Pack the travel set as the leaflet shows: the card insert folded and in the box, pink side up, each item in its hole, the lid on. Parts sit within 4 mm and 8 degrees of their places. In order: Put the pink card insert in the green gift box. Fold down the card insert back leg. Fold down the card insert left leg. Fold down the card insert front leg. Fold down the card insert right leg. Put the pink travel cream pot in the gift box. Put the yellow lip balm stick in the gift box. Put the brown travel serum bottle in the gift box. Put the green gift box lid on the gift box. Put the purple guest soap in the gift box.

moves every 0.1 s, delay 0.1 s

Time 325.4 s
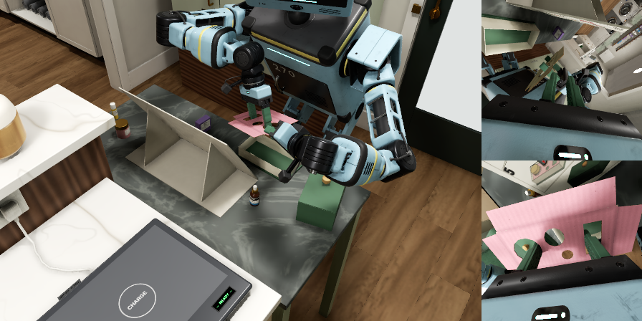C544 R519714507519592466454539580075e447667573 L522691475454539580437422502019e606708464

L496505498492507515497
L496505497492507515500
L496505497492507514500
L495506501492506513500
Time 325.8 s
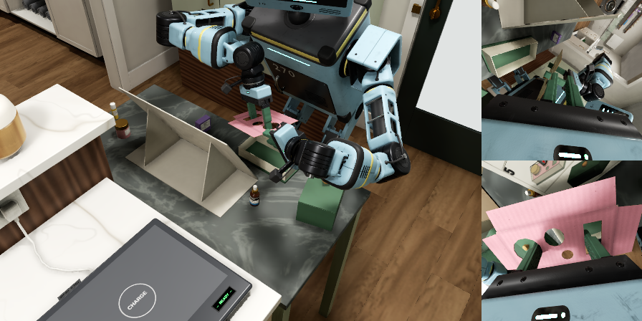C544 R519714507519592466454539580075e447667573 L520694474454539580458411519016e603710465

L494508504493506512500
L493508509495505509500
L492507512497503506500
L493505512498501504500
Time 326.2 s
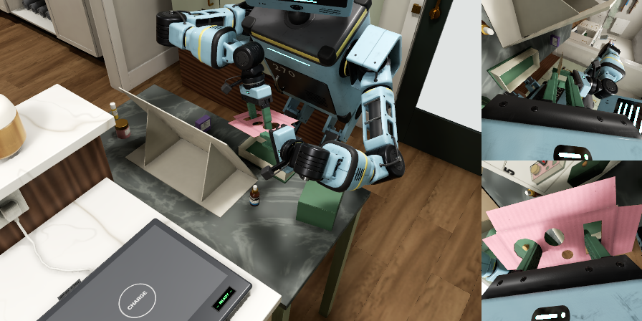C544 R519714507519592466454539580075e447667573 L518697475455539580476408531016e600713466

L495504509499501502500e502502501
L498502505499501501500
hold
hold
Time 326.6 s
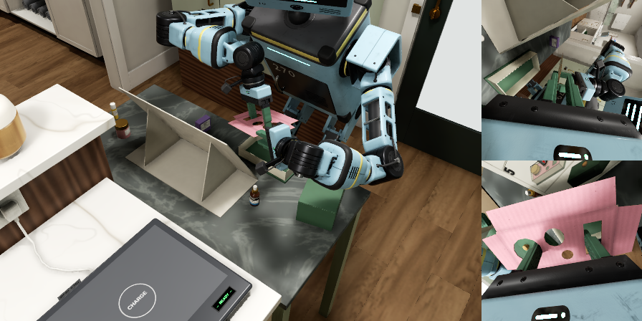C544 R519714507519592466454539580075e447667573 L516698479454539580481408534016e600715467

L498504504501500501503
L495508508502500502495
L494508511
L494506512501500501492
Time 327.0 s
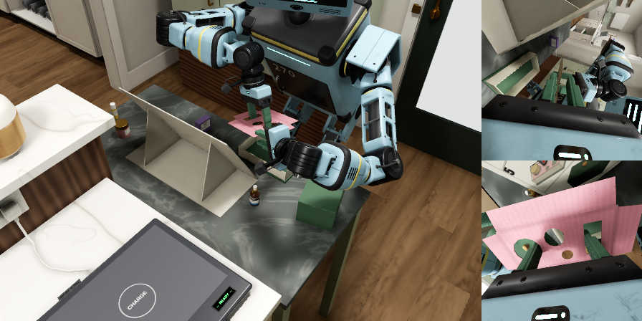C544 R519714507519592466454539580075e447667573 L515700481454537581482407533017e600717468

L493505512
L494505511
L496504508
L497502505
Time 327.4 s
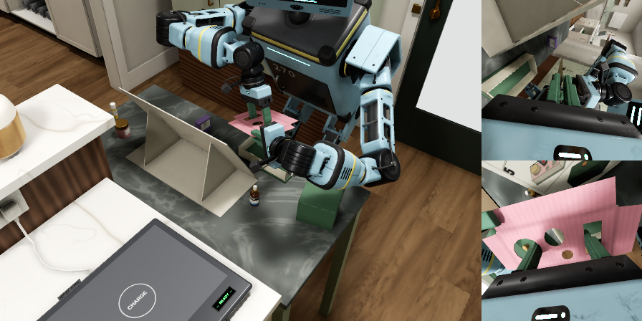C544 R519714507519592466454539580075e447667573 L512703486454536581483407532008e600719469

hold
L499500500500500500503
L500500500500500500491
hold
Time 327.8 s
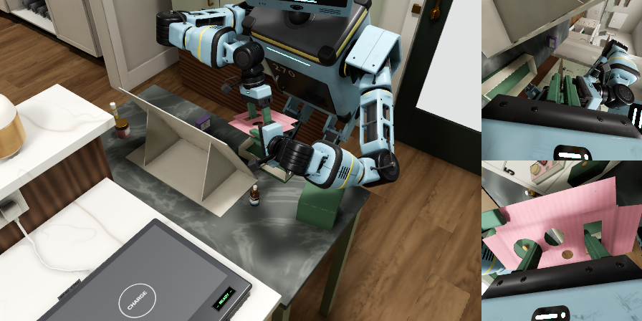C544 R519714507519592466454539580075e447667573 L511703487453536581483407532010e599720469

hold
hold
L500500500500500499500
L500501500501499497500
L500502500503497494500
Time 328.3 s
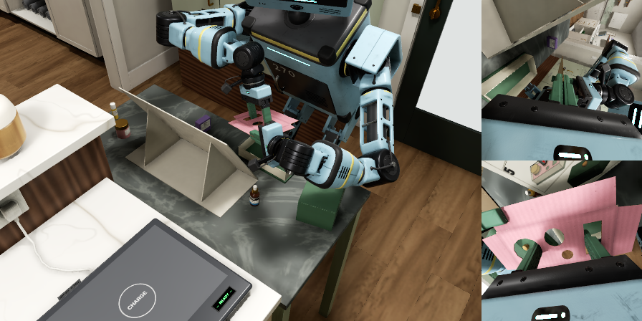C544 R519714507519592466454539580075e447667573 L511703487454536581482407532001e599720469

L500502499505496491500
L501502499506495489500
L501503499507494487500
L501503499508494486500
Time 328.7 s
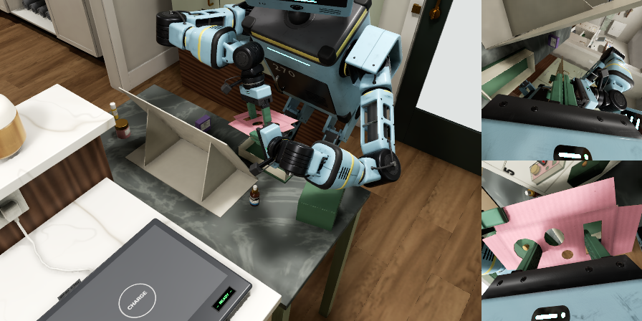C544 R519714507519592466454539580075e447667573 L511704487454536581470408524001e600719469

L501503499508494485500
L502503500508493485500
L502503500508493485500
L502503500508493485500
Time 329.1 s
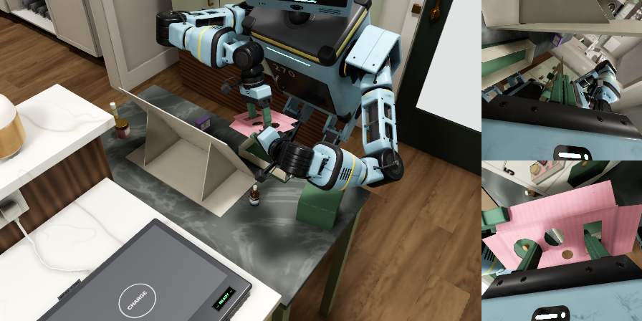C544 R519714507519592466454539580075e447667573 L512705487453536581446416507001e603718468

L502502499507494486500
L502502500506495489500
L501501500504497494500
hold
